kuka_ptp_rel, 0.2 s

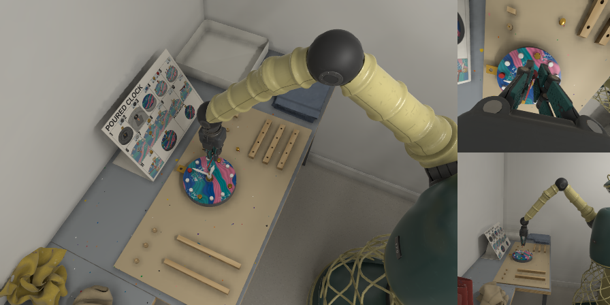R joints 135 1 -11 100 11 -36 90, 761 -336 137, -1 -1 -100, -95 31 0, 11. Torso joints 669. Base. Camera 616 369 1336, 7 -51 -86, -99 -11 -1

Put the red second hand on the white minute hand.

PTP_REL {A1 -0.92, A2 -2.41, A3 1.55, A4 -0.56, A5 1.22, A6 0.15, A7 1.90}
GRIP(0.1)
